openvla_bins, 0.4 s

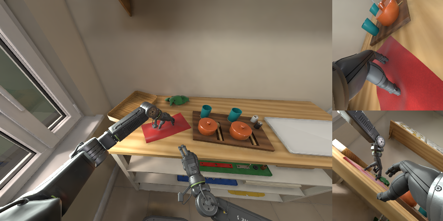R 77 214 541, -20 -10 97, -14 -98 -13, 56, tips 13 5 104, 20 74 105, 5 74 105, -9 34 55, -18 33 50. L 1 97 707, -3 67 74, -93 26 -27, 80, tips 12 7 104, 20 -85 105, 6 -85 105, -8 -34 55, -18 -33 50. Base. Head 4 42. Camera 1417, 0 -74 -67

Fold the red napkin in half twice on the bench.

128 128 128 128 128 128 180 128 128 128 128 128 128 128 128 128 128 128 128 128 128 128 129 133 123 124 94 95 247 129 127 128 128 128 128 127 128 128 128 128 128 128 128 128 128 128 128 128 128
